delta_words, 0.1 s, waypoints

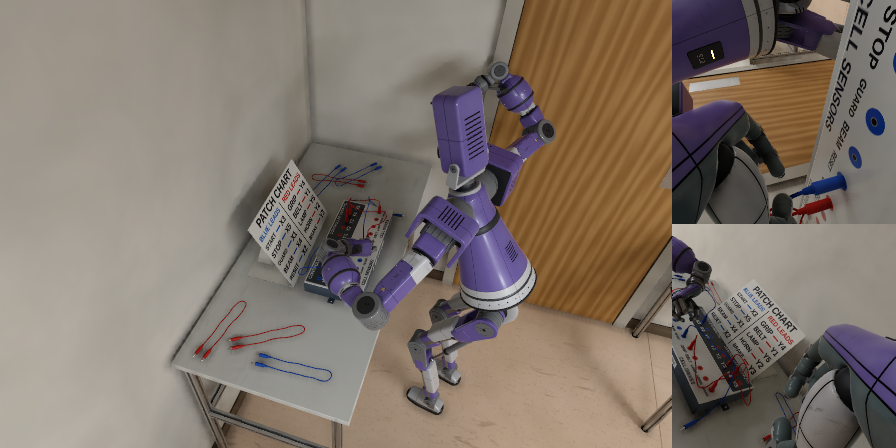R 458 1047 1654, -26 96 -8, -92 -27 -28, 10, tips 17 29 106, 18 65 108, 6 43 74, -10 40 66. L 94 1354 1264, 14 52 84, -99 0 16, 8, tips 14 -30 106, 18 -62 108, 6 -44 65, -10 -42 58. Base. Camera 1466, 0 70 71, 100 1 0

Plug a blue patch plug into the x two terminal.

R up 1 open 2t500500500i500501500m500500500r500500499 L right 11 up 65 away 35 tipnear 16 ccw 9 tipright 8 open 3t503502500i500496500m500501509r500502507
